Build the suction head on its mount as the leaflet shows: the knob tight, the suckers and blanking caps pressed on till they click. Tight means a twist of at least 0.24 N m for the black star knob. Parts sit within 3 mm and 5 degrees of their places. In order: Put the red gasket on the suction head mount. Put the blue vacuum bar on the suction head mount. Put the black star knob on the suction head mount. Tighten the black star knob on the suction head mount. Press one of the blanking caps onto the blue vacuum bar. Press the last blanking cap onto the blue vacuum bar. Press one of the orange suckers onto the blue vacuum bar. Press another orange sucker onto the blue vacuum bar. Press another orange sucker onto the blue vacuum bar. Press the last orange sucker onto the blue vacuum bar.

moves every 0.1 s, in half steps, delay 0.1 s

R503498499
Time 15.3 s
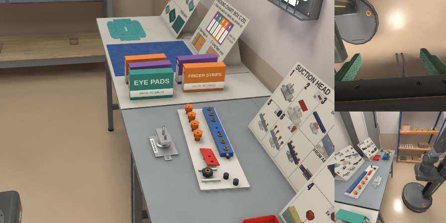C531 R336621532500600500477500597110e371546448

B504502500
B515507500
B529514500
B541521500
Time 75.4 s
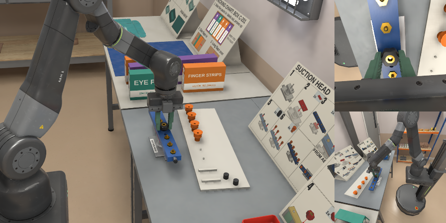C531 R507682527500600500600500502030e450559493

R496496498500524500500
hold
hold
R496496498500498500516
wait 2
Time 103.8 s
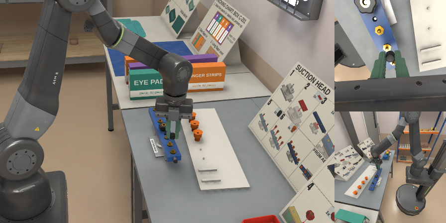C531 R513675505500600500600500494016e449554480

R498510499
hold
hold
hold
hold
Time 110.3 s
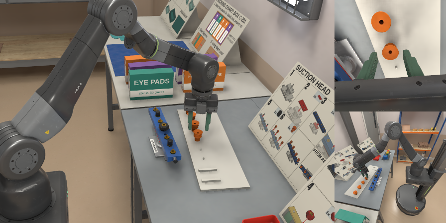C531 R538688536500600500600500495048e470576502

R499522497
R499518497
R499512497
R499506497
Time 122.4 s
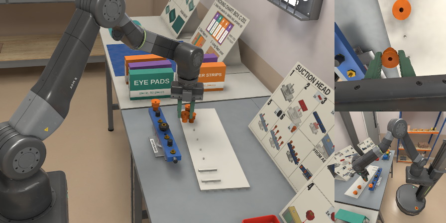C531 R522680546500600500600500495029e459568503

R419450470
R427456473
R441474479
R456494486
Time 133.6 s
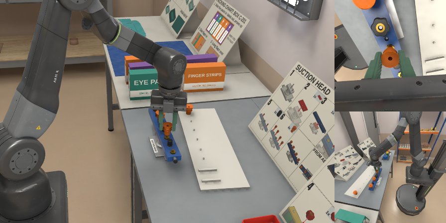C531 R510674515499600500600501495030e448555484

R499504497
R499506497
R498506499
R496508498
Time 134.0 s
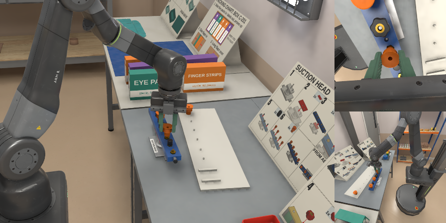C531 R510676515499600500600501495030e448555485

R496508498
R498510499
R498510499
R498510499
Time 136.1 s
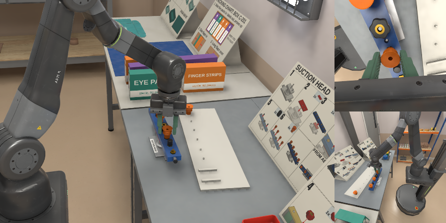C531 R510678515500600500600500495045e449556485

hold
hold
R498480499
R500462504
R511458531500500500505
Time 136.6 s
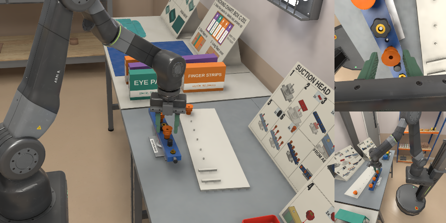C531 R510674516500600500600500495046e447555484

R522466561
R533480586
R537492598
R537500603500500500497
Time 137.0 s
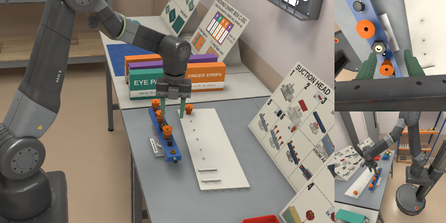C531 R515669530500600499600500495051e449557489

R537502603
R537500603
R537500603503500499500
R537500603
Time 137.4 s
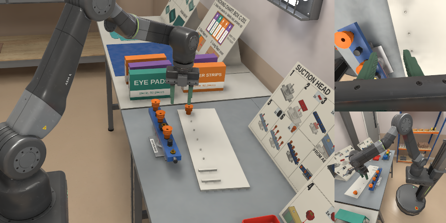C531 R524669556499600499600500495048e457570506

R538500601
R534506595
R529518584
R520536556
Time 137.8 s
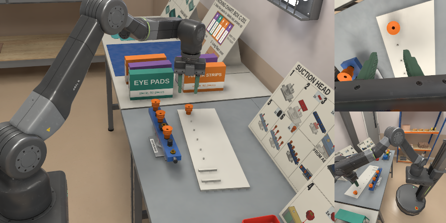C531 R531672577499600499600500495048e464584519

R510550528
R503554508
R500550500
R499540497
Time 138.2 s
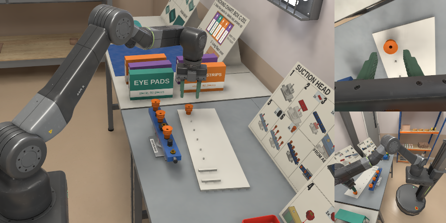C531 R532682581500600500600500495048e466591523

R499526497
R497512497
hold
hold
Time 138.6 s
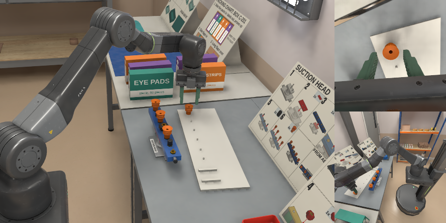C531 R532687581500600500600500495048e467593525

hold
R502512496
R502524496
R501528498
R500520500
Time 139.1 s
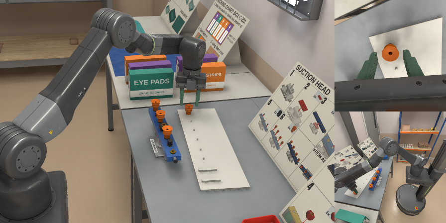C531 R532690581500600500600500495048e468594525

R499516497
R499512497
R499506497
hold
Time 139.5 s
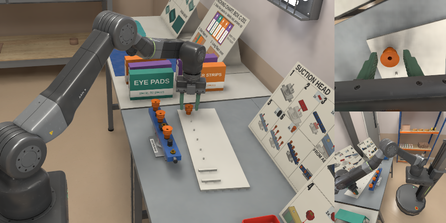C531 R533694581500600500600500495048e468596526

R499498497500500500460
R498498499500500500460
R498498499500500500460
R499498497500500500460
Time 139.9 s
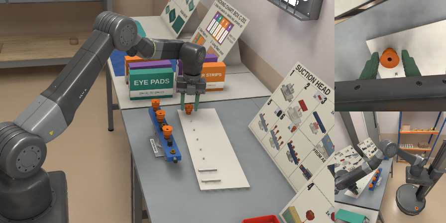C531 R533694581500600500600500495030e468596526

R499498497500500500490
R499498497500500500490
R499494497500500500490
R499484497
R498472499
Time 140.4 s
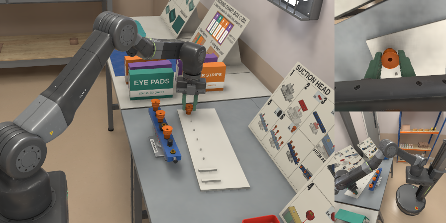C531 R533693581500600500600500495030e468596526

R496470498
R498474499
R499484497
hold
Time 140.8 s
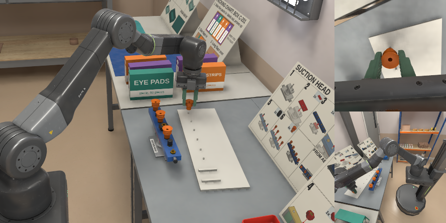C531 R533688581500600500600500495029e468594525

R499498497
hold
R499494497
R499480497
R499462497
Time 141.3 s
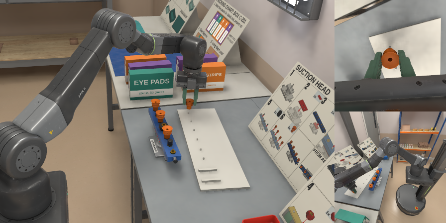C531 R533687581499600499600500495029e467594525

R498438499
R495422496
R493416480
R489424459
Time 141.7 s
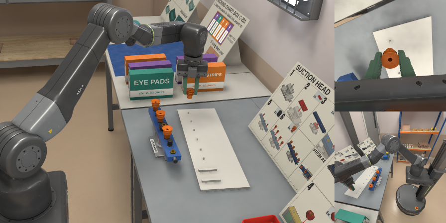C531 R532674580500600500600500495029e466590523

R483450428
R476478403
R474492391
R473496391
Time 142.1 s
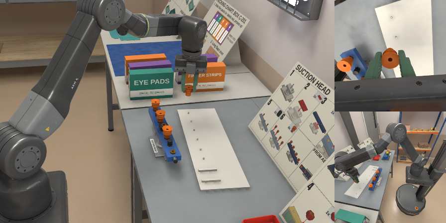C531 R529665564500600500600500495029e461576512

R472498392
R472496392
R472496392
R473496391
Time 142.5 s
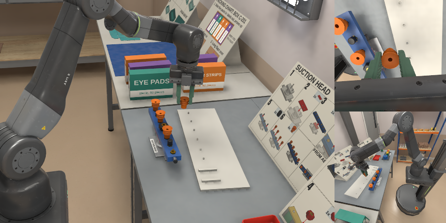C531 R523665538500600500600500495029e454562495

R474496391
R476496392
R474498391
R474500391
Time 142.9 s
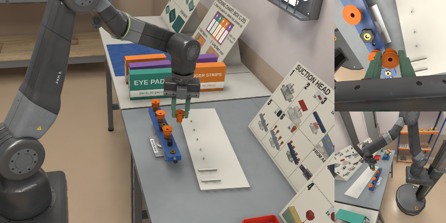C531 R519665515500600500600500495029e449555482

R476506403
R478514419
R486526446
R491534470
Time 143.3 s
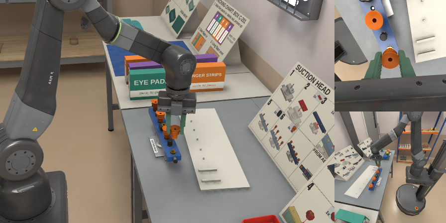C531 R515668497500600500600500495029e446552475

R497532488
R500524496
R498512499
hold
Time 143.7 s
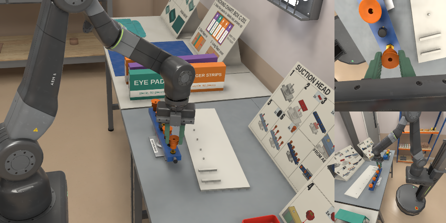C531 R515674496499600500600501495029e449553476

R498498499
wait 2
R498500499
R497504501
hold
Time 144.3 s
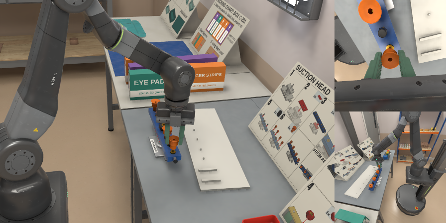C531 R515674496500600500600500495029e449553476

R498504499
R499504497
R499506497
R498506499
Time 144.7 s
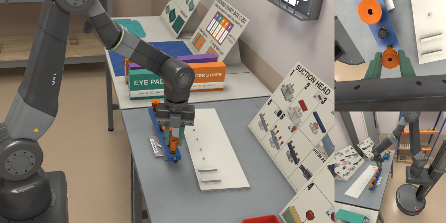C531 R515675496499600500600501495029e450553476

R498506499
R498506499
R498508499
R498510499
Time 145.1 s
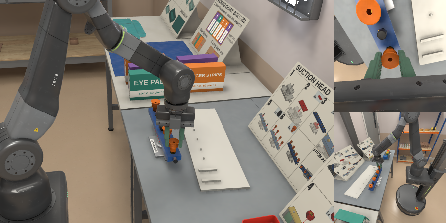C531 R515676496500600500600500495029e451554477

R498510499
R498510499
R496512498
hold
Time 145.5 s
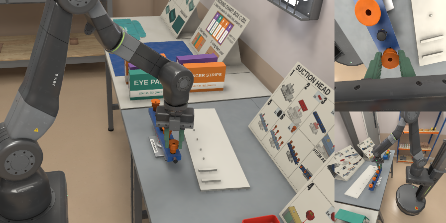C531 R515678496501600500600499495030e451554477

hold
R496510498
R497506497
R497504497
R497500497
hold
R497498497
hold
R497496497
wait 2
R497500497
R497502497501500503516
hold
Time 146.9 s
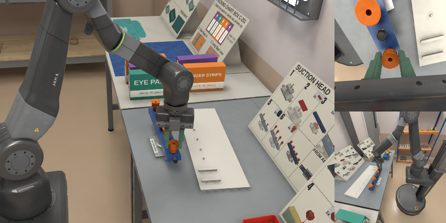C531 R515678496501600500600499495029e451554477

hold
hold
hold
hold
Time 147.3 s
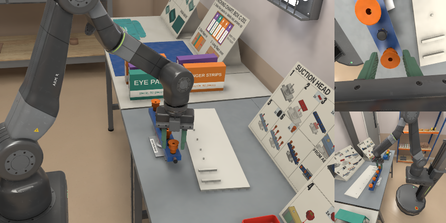C531 R515678496500600500600500495045e451554477

hold
hold
R498484499
R498468499
R494450499
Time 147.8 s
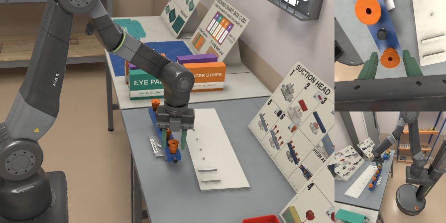C531 R515676496499600500600501495045e449553476

R489442500
R477436497
R469436496
R467444495
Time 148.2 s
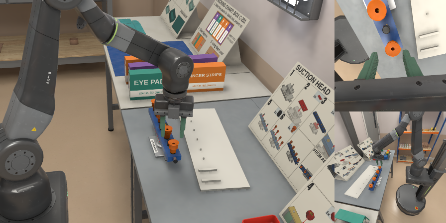C531 R512663496500600500600500495045e440549471

R470454494
R478468495
R486480498
R494490499
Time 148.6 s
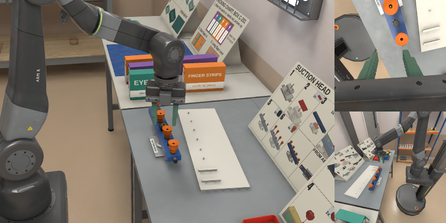C531 R506655495500600500600500495045e432547467

hold
hold
R498500499
hold
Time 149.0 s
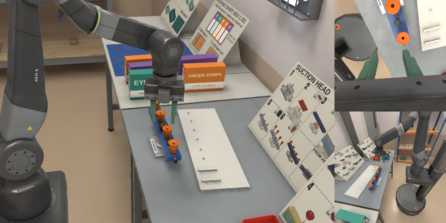C531 R506654495499600500600501495045e432547467

hold
hold
hold
hold
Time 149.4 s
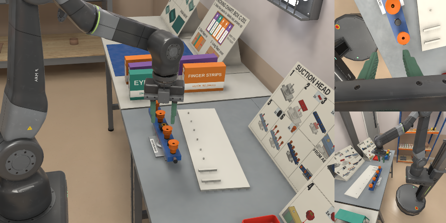C531 R506654495499600500600501495045e432547467

hold
hold
hold
hold
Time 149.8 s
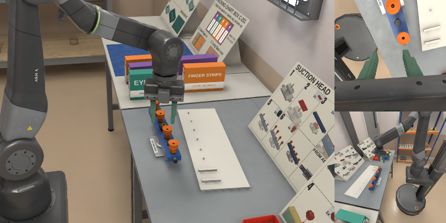C531 R506654495499600500600501495045e432547467

done
